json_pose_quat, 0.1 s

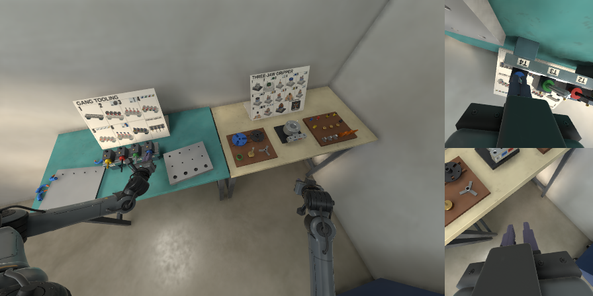R 530 -295 983, 61 -11 -79, -4 -99 11, 20. L 480 502 956, 82 41 -39, -48 87 -11, 5. Base. Head 15 60. Camera 224 17 1675, 49 13 -86, 26 -97 0
{"right": {"position": [0.530, -0.295, 0.983], "rotation": [0.058, 0.946, -0.001, 0.320], "gripper": 0.020}, "left": {"position": [0.480, 0.502, 0.956], "rotation": [0.543, -0.237, 0.800, 0.093], "gripper": 0.005}, "base": [0.000, 0.000, 0.000], "head": [0.260, 1.039]}

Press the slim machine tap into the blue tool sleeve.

{"right": {"position": [0.531, -0.294, 0.984], "rotation": [0.058, 0.945, -0.001, 0.320]}, "left": {"position": [0.483, 0.504, 0.960], "rotation": [0.545, -0.235, 0.800, 0.093], "gripper": 0.000}}
